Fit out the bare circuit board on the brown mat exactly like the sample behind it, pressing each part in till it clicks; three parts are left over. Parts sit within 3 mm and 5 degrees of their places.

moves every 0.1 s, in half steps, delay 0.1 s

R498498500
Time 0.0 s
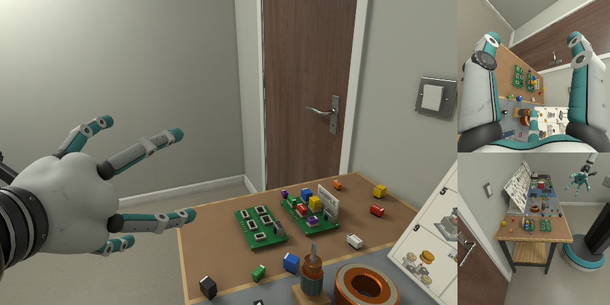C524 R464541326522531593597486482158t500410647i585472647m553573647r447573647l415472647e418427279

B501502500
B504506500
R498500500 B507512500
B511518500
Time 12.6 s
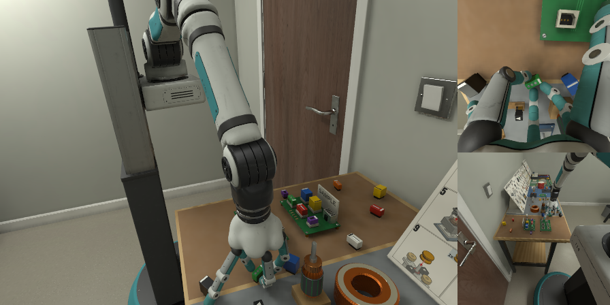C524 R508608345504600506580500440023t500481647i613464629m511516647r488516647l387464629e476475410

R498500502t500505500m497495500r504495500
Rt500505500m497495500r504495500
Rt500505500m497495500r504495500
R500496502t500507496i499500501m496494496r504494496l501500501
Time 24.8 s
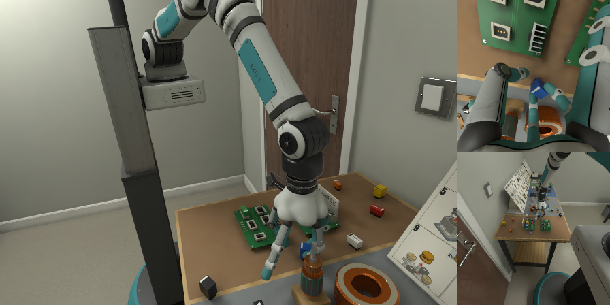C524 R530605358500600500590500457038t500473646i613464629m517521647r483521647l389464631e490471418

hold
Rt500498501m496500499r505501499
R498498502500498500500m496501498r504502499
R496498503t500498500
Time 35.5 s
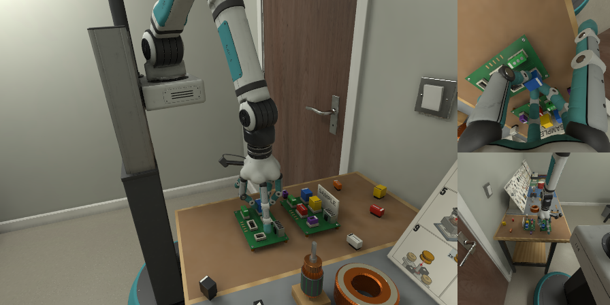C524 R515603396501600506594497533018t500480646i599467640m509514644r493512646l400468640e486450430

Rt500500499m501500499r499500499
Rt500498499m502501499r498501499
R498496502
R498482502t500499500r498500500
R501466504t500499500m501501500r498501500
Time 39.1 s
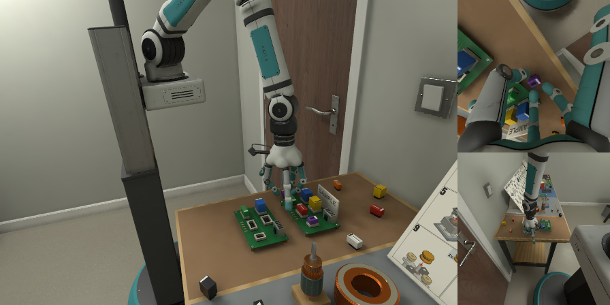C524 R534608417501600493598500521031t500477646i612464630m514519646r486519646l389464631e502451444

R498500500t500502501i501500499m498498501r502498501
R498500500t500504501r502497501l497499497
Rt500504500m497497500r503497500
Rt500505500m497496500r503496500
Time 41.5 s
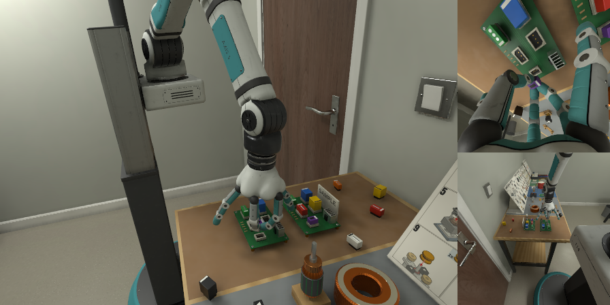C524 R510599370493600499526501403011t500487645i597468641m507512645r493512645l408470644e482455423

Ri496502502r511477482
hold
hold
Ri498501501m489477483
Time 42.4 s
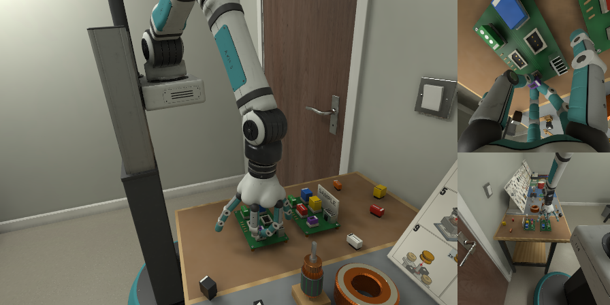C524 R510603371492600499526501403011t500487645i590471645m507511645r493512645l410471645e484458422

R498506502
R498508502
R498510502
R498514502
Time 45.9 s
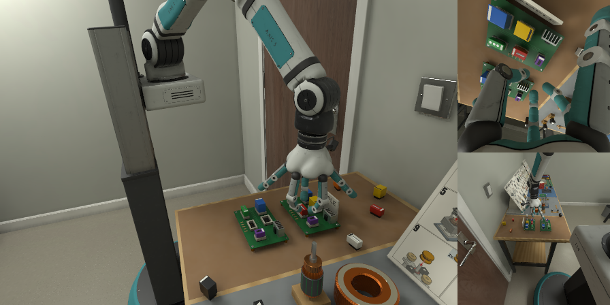C524 R545592380496600502468500405034t500475646i610464632m515520647r486520646l392465634e498459432

R612498530497556496500
R612498532497554496500
R608500530497554496500
R603500529497552496500
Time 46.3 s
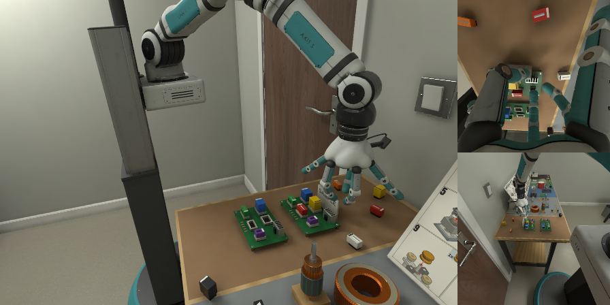C524 R567592386498600501436500423034t500475646i611464631m515520647r486520646l388463630e506466436

R584508524497542496500
R561518517497530496500
R532528509498518498500
R511530504
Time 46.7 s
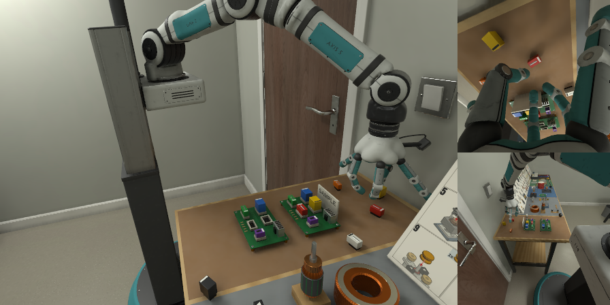C524 R587595391499600500414499448034t500475646i611464631m515520647r486520646l387463629e515480440

R500520500500502498500
R498506500
hold
hold
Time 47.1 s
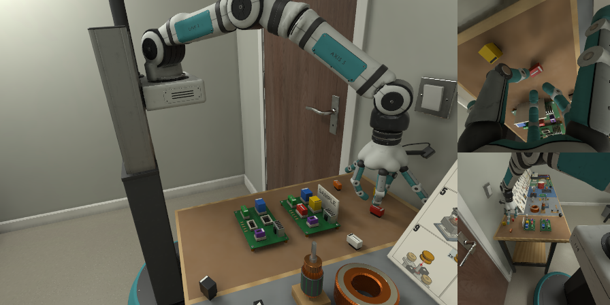C524 R588599391500600500413500450034t500475646i611464631m515520647r486520646l387463629e515482439

hold
R500504498
R501514494500498500500
R501526494
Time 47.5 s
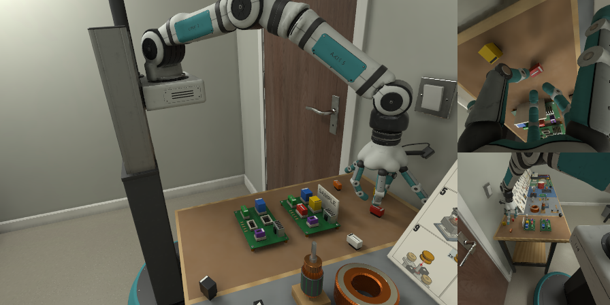C524 R588600391500600500414500450034t500475646i611464631m515520647r486520646l387463629e515485439

R501532494t500501500m499498500r501499500
R499530496i501499499m498498499
R498520500t500508497i499500500m495494497r504494497l502501502
R498508502t500502500i502499498m498498500r501498500l500500499
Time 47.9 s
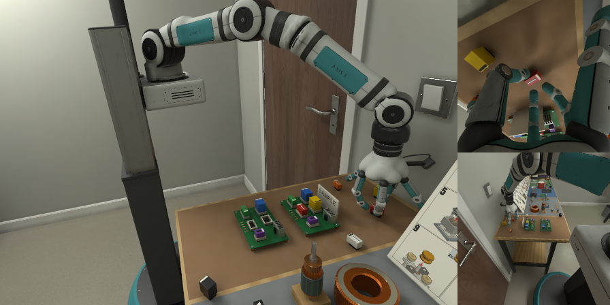C524 R588606390499600500414500449032t500475646i611464631m514519647r486519646l387463629e516490438

Rt500503501i502500498m498497501r502497501l500500499
R498500500t500501502
Rt500504500m497496500r502497500
Rt500505500m497496500r503496500l499500500
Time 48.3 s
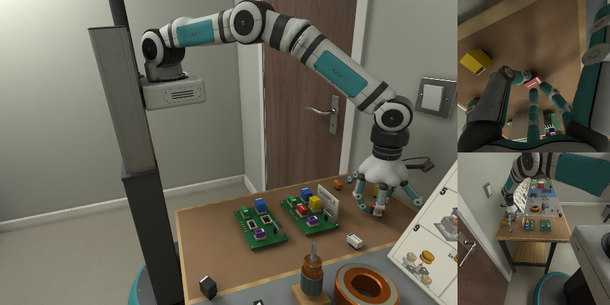C524 R588608390500600500414500449024t500480647i613464629m511516647r488516647l388464629e516491438

Rt500505500m497496500r503496500
Rt500504500m497496500r503496500
Rt500503498m498497498r502497498
R496496503t500515491i496501503m492489492r508489492l503501502
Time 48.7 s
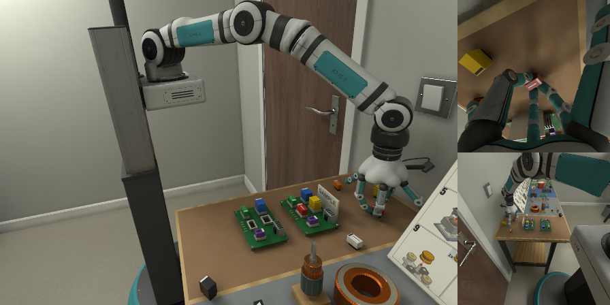C524 R588608390500600500414500449016t500483647i613464629m509512648r490513648l387463629e516492438

R492482501500496500500t500525482i494502505m486481484r514482485l505502505
R486462500500490500500t500529478i494502505m485477481r515479482l506502505
R469434498500472498500i494502505r513480484l506502505
R451416497500452500500i494502505l508502506
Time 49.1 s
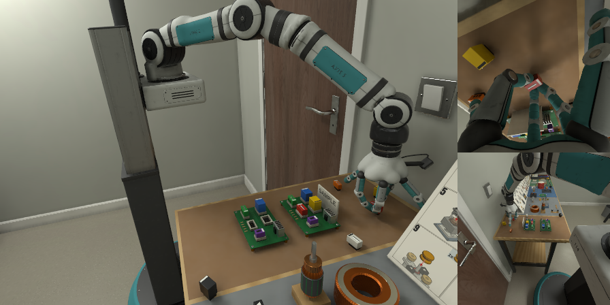C524 R587604390500600500416500446011t500486645i608465633m507511646r493511645l390465632e515487438

R430428494500432500500i494502504l505501503
R416458494500418500500i494502504r512479484
R410480493500412502500i493502504m487477481r511479484l499500499
R410492493500412502500i493502504
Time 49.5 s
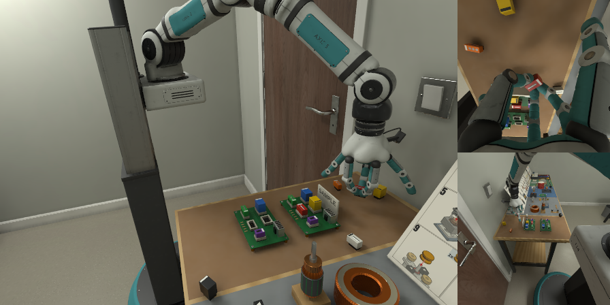C524 R574591388501600499450500413011t500486645i601468638m507511646r494511645l403468642e508467438

R410498493502412502500i494502504
R410498493500410502500i495502503
R410498493500410500500i495502503
R410498495500410500500i495501502m488476481r510479484
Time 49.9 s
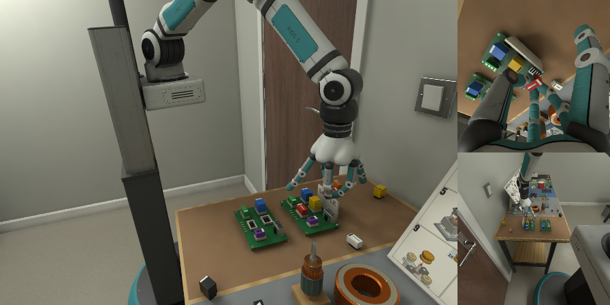C524 R554590386500600500515500401011t500486645i594470643m507511646r494511645l405469643e500457436

R410496495500410500500
R410496493500410502500
R410498493500410502500
R410500493500410500500
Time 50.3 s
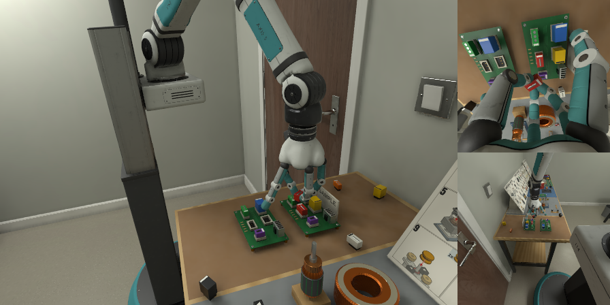C524 R535590384500600500573500432011t500486645i589471645m507511646r493511645l405469643e491450434

R412498495500410500500
R414498495498414502500m489476481r509478484
R424502495498424502500
R437508497500436500500
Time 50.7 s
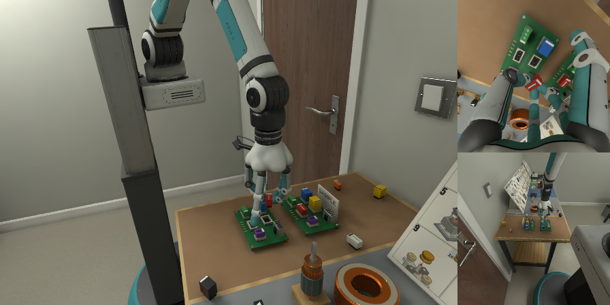C524 R514590382500600500600500499011t500486645i589471645m507511646r493511645l405469643e480444431

R461526498500458500500
R480544499500480502500m490475482r509478485
R492548501500492502500
R496540503
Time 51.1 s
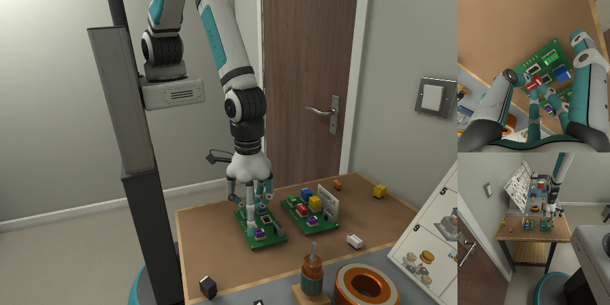C524 R507596382500600500597500525011t500486645i589471645m507511646r493511645l405469643e479447428

R498522502
hold
R500498502
Rm491475482r508478485
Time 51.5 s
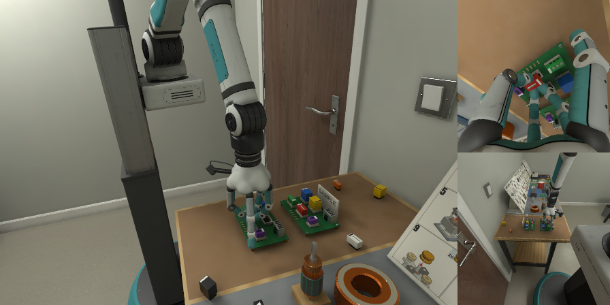C524 R506601382500600500597500526011t500486645i589471645m507511646r493511645l405469643e480451425

hold
hold
R502502502502500500500
R505506503r507478485
R504508501502500502500
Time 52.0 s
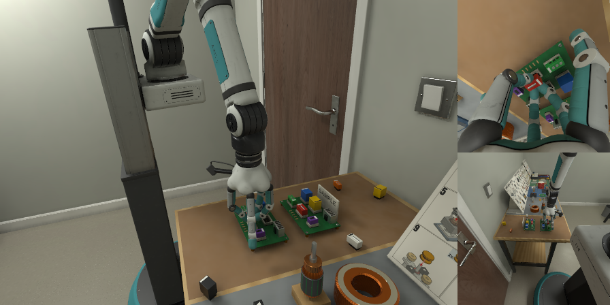C524 R507602382500600501597500526011t500486645i589471645m507511646r493511645l405469643e480451425

R500508502
R498508502
R498508502
R498510502m492474482r506478486
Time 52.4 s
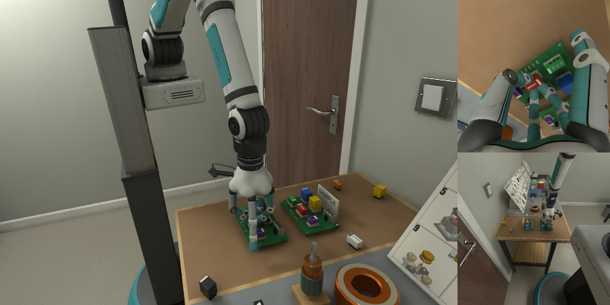C524 R507604382499600502597500526011t500486645i589471645m507511646r493511645l405469643e481453424

R498514502
R498516502
R498516502
hold
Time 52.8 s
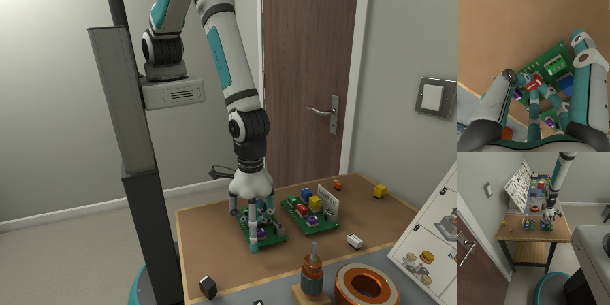C524 R507605382499600502597500526011t500486645i589471645m507511646r493511645l405469643e482454424

Rr505478487
R498506502
R498500502
R498496502
R498494502
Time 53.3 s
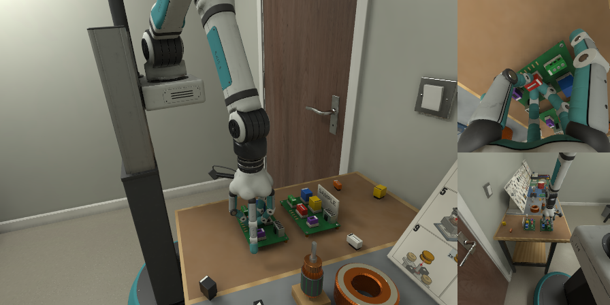C524 R507605382499600502597500526011t500485645i589471645m507511646r493511645l405469643e482454424

R498492500m493474482r504478486
hold
Rt501529478
hold
Rt500522485m491482487r506485491l496499498
R498496502t500508495m498493496r501494497l499500499
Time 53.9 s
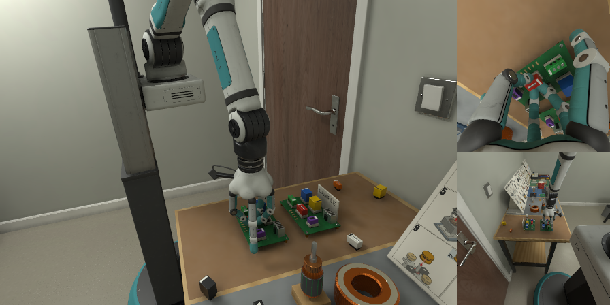C524 R507605382499600502597500526011t500485645i589471645m507511646r493511645l405469643e482453424

Rt500499500m501500500r499500500l501500500
Rm501500500r499500500
R498498500m501500500r499500500l503501502
Rt500500499m501500499r499500499l501500501
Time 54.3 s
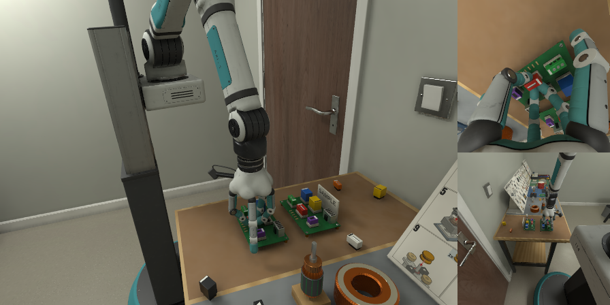C524 R507604382499600502597500526015t500483646i589471645m508513646r492513646l406469643e482453424

Rt500497499i504499498m503503499r497503499l499500500
Rt500496499m504503499r496503499l497499498
R500496502t500497500r496503500l496499497
R500482502t500500501i508498496m502502501r498502501l493498495
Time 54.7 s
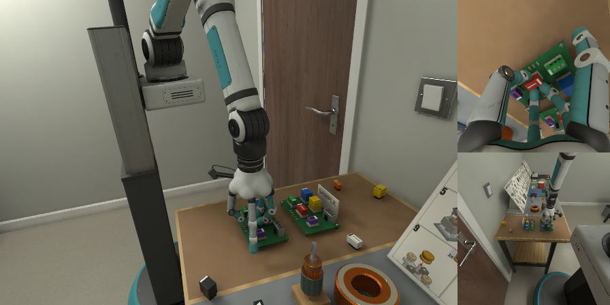C524 R507604382499600502597500526022t500480645i592470643m511515645r490515645l405469643e481453424

R503464504t500497501i511497494m503504501r497503501l491497494
R519448507500498500500t500493501i512496492m504506501r496506501l486495489
R541444514500496500500t500490501i511496492m506508501r494508501l490497492
R572462522500494500500t500489500i509497493m507509500r493510500l494498495
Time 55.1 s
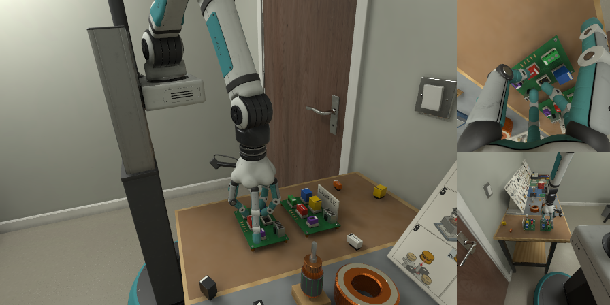C524 R510596382499600502596500527033t500475646i603467637m514520646r486520646l397467638e481449427

R595484528500492500500t500489500i508498494m507510500r493510500l495498496
R612496532500490500500t500489500m507510500r493510500
R616498533500490498500t500492500l491497492
R616498533500490498500i501499499
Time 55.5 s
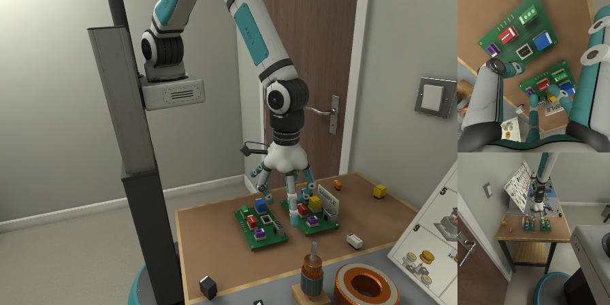C524 R532593389499600502594501533061t500461647i613464630m522531646r478531646l393465634e489449433

R616498533500490498500r498502500l496499496
R616498533500488498500
R616500533500488498500l498500498
R616498531498490498500l496499496
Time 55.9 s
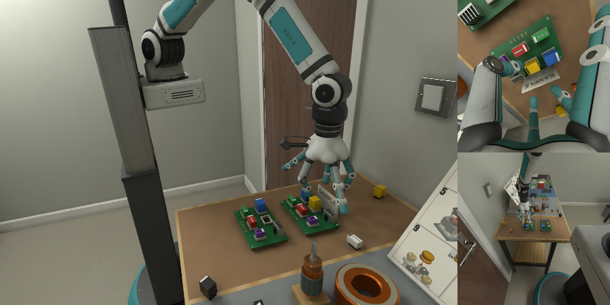C524 R561593397499600501591500542067t500458647i613463629m524533647r475534646l390464632e504458440

R616498531498490498500l496499496
R614498532500490498500
R608500530500490498500
R587502525500492498500
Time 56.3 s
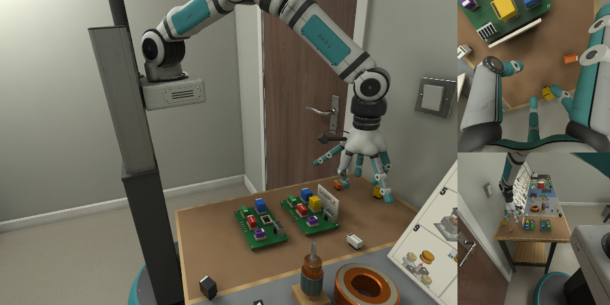C524 R586593403499600500588501548067t500458647i613463629m524533647r475534646l389464631e515471445

R563506519500494498500
R534516511
R513526506
R500518502
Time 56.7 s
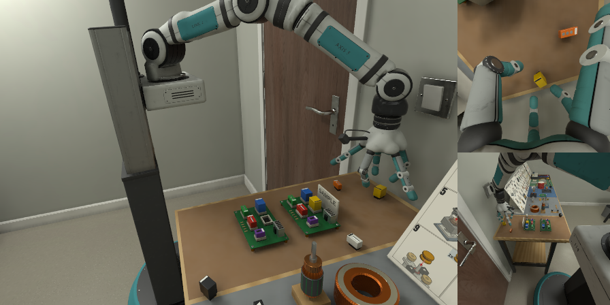C524 R595596406499600500586501551067t500458647i613463629m524533647r475534646l390464631e519479447

R498504500
hold
R496498501
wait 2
R498506500
